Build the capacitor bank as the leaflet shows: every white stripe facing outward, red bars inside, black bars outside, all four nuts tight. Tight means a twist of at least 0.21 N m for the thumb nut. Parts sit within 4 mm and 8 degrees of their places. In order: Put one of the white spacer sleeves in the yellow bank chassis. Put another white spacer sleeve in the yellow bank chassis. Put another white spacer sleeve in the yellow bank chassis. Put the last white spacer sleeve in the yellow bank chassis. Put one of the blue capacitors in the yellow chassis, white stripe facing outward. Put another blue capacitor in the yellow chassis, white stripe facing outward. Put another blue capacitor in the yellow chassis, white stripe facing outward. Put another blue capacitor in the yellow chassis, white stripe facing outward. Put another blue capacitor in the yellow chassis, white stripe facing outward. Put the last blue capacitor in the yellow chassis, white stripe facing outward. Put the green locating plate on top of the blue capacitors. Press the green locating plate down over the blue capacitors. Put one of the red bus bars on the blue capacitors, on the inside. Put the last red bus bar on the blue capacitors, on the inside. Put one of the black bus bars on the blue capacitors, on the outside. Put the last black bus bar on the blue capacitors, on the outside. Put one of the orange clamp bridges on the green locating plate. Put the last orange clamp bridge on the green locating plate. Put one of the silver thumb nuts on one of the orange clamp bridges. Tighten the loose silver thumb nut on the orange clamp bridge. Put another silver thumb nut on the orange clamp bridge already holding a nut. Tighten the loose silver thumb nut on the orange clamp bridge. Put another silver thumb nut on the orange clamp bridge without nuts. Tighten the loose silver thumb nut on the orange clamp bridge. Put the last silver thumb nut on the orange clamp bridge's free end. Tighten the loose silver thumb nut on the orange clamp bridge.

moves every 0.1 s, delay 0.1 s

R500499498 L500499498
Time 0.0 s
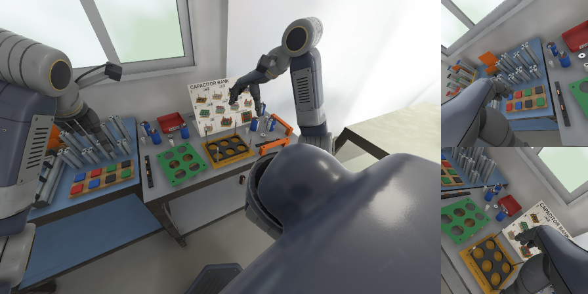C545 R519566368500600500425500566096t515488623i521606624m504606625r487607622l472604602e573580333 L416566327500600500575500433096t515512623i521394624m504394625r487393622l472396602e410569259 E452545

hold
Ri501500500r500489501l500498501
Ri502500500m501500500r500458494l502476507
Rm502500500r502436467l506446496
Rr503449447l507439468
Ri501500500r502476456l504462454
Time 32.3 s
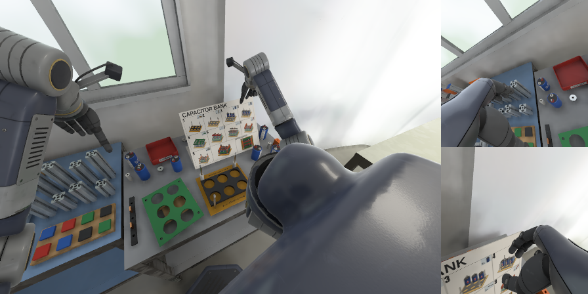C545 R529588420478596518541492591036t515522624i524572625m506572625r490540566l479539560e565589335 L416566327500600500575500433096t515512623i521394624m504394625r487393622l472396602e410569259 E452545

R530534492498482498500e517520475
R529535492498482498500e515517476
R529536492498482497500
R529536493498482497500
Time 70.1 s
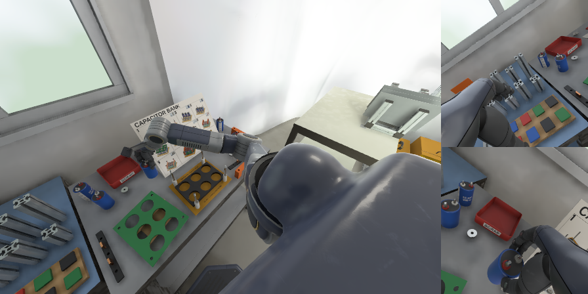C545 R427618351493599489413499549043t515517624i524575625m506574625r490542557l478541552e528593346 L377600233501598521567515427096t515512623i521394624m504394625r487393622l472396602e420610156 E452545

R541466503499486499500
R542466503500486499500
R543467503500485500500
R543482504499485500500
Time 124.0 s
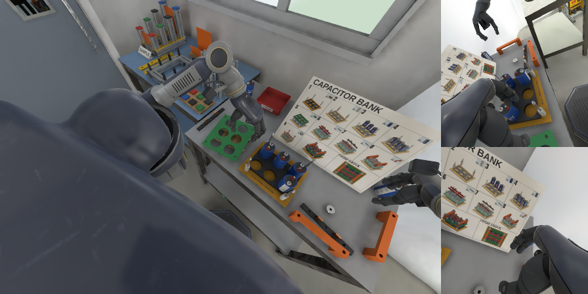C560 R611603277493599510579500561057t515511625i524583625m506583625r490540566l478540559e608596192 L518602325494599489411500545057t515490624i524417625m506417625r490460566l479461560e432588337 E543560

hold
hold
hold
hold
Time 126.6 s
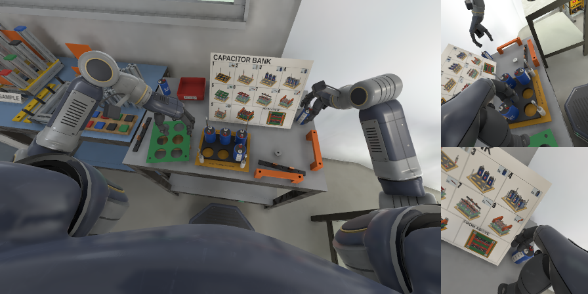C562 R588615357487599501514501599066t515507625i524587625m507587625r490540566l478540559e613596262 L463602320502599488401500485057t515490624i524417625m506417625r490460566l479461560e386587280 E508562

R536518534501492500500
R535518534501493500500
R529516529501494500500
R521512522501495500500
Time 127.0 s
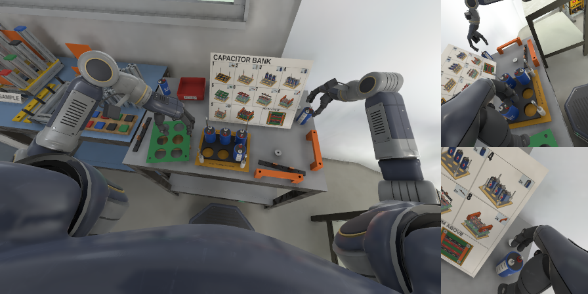C562 R601622370486599499504501600066t515507625i524587625m507587625r490540566l478540559e612592270 L463601320501599488401500485057t515490624i524417625m506417625r490460566l479461560e386587280 E508562

R511505511
hold
R500498499
hold
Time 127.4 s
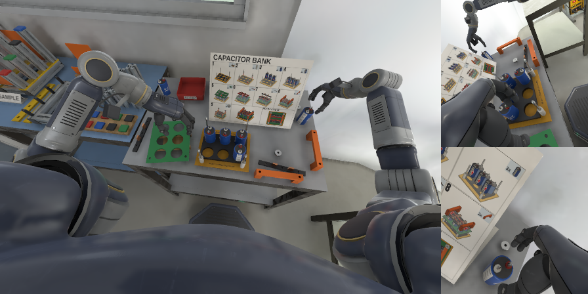C562 R605625374486599499500501600066t515507625i524587625m507587625r490540566l478540559e611591272 L463601320501599488401500485057t515490624i524417625m506417625r490460566l479461560e386587280 E508562

R500501500
R499507500
R498514500
R498518500e497505499
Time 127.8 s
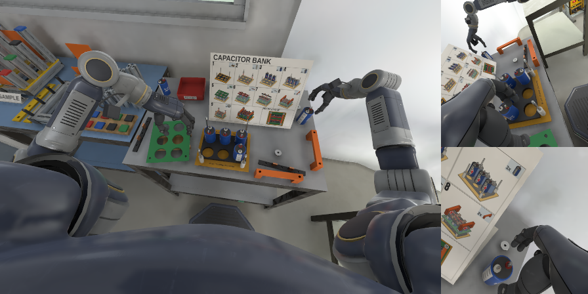C562 R605627375486599500500500600066t515507625i524587625m507587625r490540566l478540559e610593272 L463601320502599488401500485057t515490624i524417625m506417625r490460566l479461560e386587280 E508562

R498519500
R500517500
R499515500
R500509499
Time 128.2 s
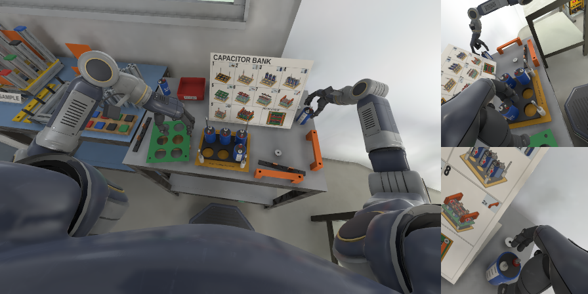C562 R605635375486599500500500600066t515507625i524587625m507587625r490540566l478540559e609595272 L463601320502599488401500485057t515490624i524417625m506417625r490460566l479461560e386587280 E508562

hold
hold
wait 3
R499499499
R498498499
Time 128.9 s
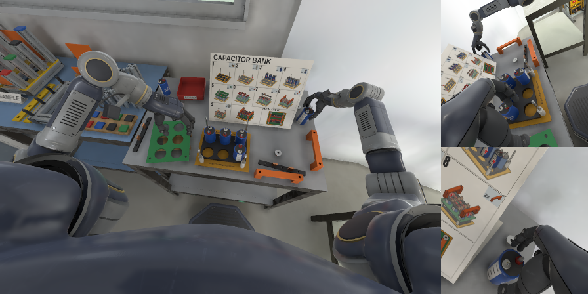C562 R605637375486599500500500600066t515507625i524587625m507587625r490540566l478540559e608596272 L463601320502599488401500485057t515490624i524417625m506417625r490460566l479461560e386587280 E508562

hold
hold
hold
R501500498
R502500497
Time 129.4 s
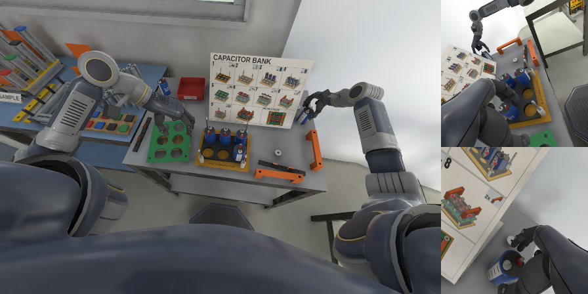C562 R605636375486599500500500600066t515507625i524587625m507587625r490540566l478540559e608596272 L463601320502599488401500485057t515490624i524417625m506417625r490460566l479461560e386587280 E508562

R501500497
R499500498
R499501499
hold
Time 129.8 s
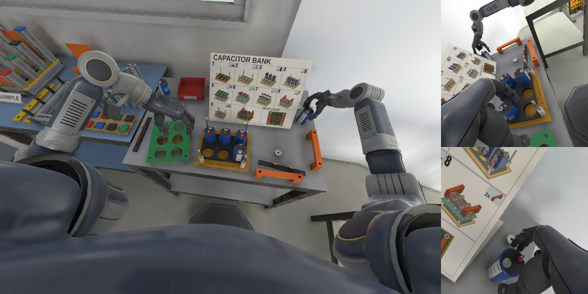C562 R605637375486599500500500600066t515507625i524587625m507587625r490540566l478540559e608596271 L463601320502599488401500485057t515490624i524417625m506417625r490460566l479461560e386587280 E508562

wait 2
Rt500504500i500495500m500495500
hold
Rt500504500i500495500m500495500
Rt500504500i500495500m500495500
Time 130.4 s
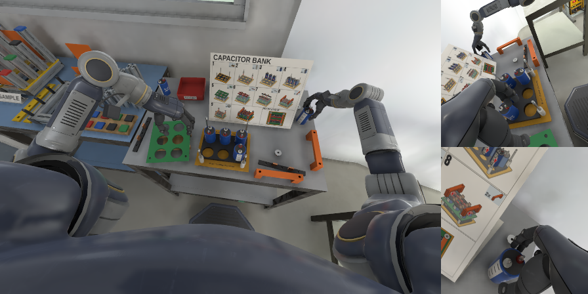C562 R605637375486599500500500600059t515510625i524583625m506583625r490540566l478540559e608596271 L463601320502599488401500485057t515490624i524417625m506417625r490460566l479461560e386587280 E508562

Rt500504500i500495500m500495500
Rt500504500i500495500m500495500
Rt500504500i500495500m500495500
Rt500504500i501500500m500495500
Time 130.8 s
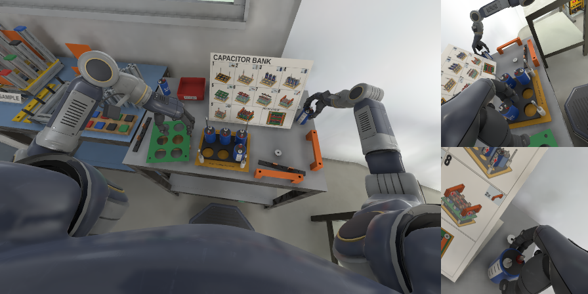C562 R605637375486599500500500600049t515514625i524578625m506578626r490540566l478540559e608596271 L463601320502599488401500485057t515490624i524417625m506417625r490460566l479461560e386587280 E508562

Rt500504500i500501500m500495500
Rt500502500i500498500m500498500
Rt500510498i499493499m500495498r500500498l501500499
Rt501518497i499490499m500491497r500500497l501500497
Rt501520496i499490499m499490497
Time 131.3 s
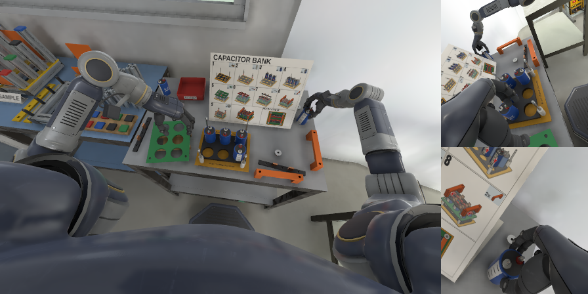C562 R605637375486599500500500600044t515517624i524576625m507575625r490540564l479540558e608596271 L463601320502599488401500485057t515490624i524417625m506417625r490460566l479461560e386587280 E508562

Rt501521496i499489498m499489497r500500497
Rr500500497l500500498
Rt502521496m500489497l500500498
Rr500500497l500501498
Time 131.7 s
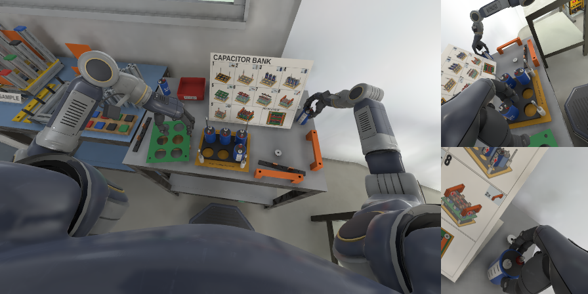C562 R605637375486599500500500600043t515517624i524575625m506574625r490540560l479540554e608596271 L463601320502599488401500485057t515490624i524417625m506417625r490460566l479461560e386587280 E508562

hold
Rr500501497l500501498
R500493498
R500483498
R500469499r500501498l500501498
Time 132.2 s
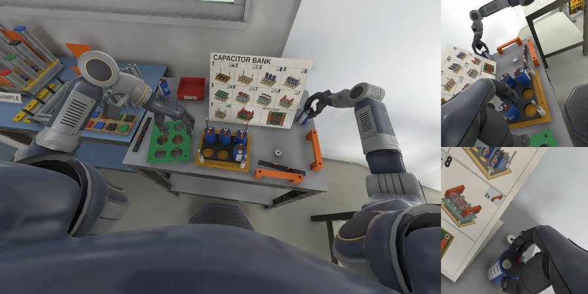C562 R605634374486599500500501600043t515517624i524575625m506574625r490541558l478541552e609595271 L463601320501599488401500485057t515490624i524417625m506417625r490460566l479461560e386587280 E508562

R499455499e510479506
R499446499e511474508
R498443500r499502499e509473510
R493445497500499500500e507474510
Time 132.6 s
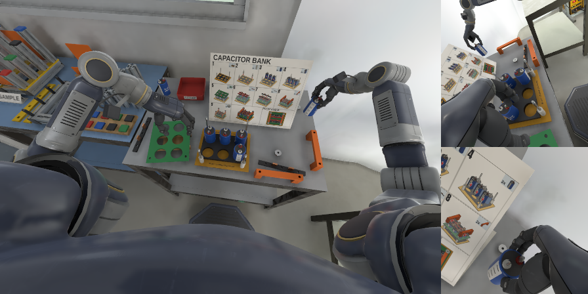C562 R604610374486599500500500600043t515517624i524575625m506574625r490542556l478542551e613586274 L463601320502599488401500485057t515490624i524417625m506417625r490460566l479461560e386587280 E508562

R485448492500497500500e507476506
R473461485500494500500
R460480479500492500500
R452495476500490500500
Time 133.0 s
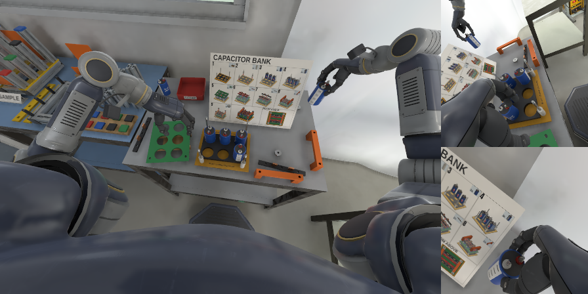C562 R593597369487599499493500600043t515517624i524575625m506574625r490543556l478542551e615580274 L463602320502599488401500485057t515490624i524417625m506417625r490460566l479461560e386587280 E508562

R450503475499489501500
R450505475499489501500e497510497
R449504475500490500500e497508498
R449503474500490500500e496509500
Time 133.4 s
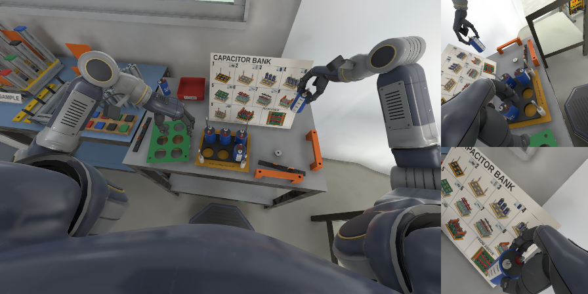C562 R572599358487599497477500597043t515517624i524575625m506574625r490543556l478542551e614585272 L463602320501599488401500485057t515490624i524417625m506417625r490460566l479461560e386587280 E508562

R450503473500489501500e494509503
R451504474499489501500e493508505
R450505475499489500500e492506509
R449505475500489500500e491505512
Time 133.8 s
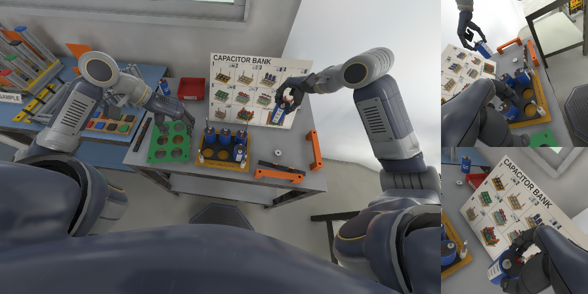C562 R547602345488599494460501592043t515517624i524575625m506574625r490543556l478542551e611589274 L463602320502599488401500485057t515490624i524417625m506417625r490460566l479461560e386587280 E508562

R450504475500490500500e489505514
R450504475499490501500e488503516
R450505475499489501500
R451505476500489500500
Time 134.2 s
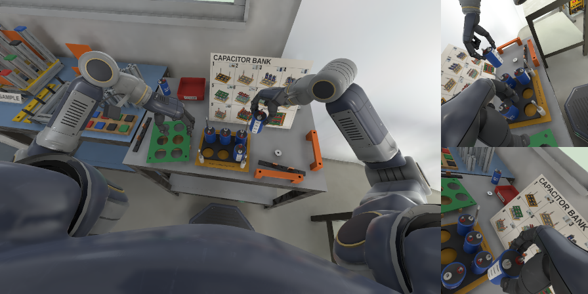C562 R528604336488599492448501585043t515517624i524575625m506574625r490543556l478542551e606590281 L463602320502599488401500485057t515490624i524417625m506417625r490460566l479461560e386587280 E508562

R452506476500490500500
R453510476500490500500
R454518476500491500500e479507516
R464529481500493501500e484513505
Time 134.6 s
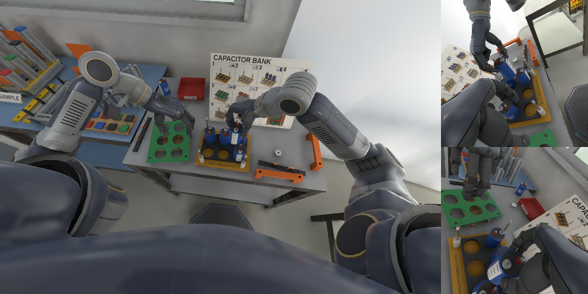C562 R505611324491599490434501575043t515517624i524575625m506574625r490543556l478542551e597592289 L463602320502599488401500485057t515490624i524417625m506417625r490460566l479461560e386587280 E508562

R480542489500496501500e492522489
R493544495500498501500e497524481
R499536498e500519482
R501523499501500500500
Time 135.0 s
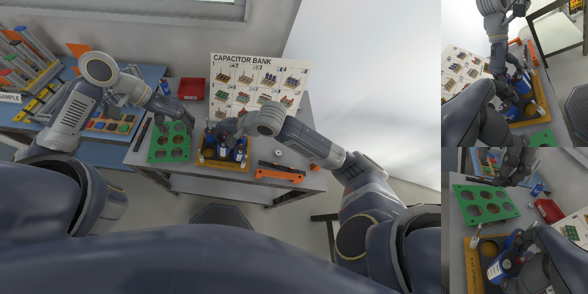C562 R502626323490599489432501574043t515517624i524575625m506574625r490543556l478542551e595601284 L463602320502599488401500485057t515490624i524417625m506417625r490460566l479461560e386587280 E508562

R501510499
hold
R500499499
hold
hold
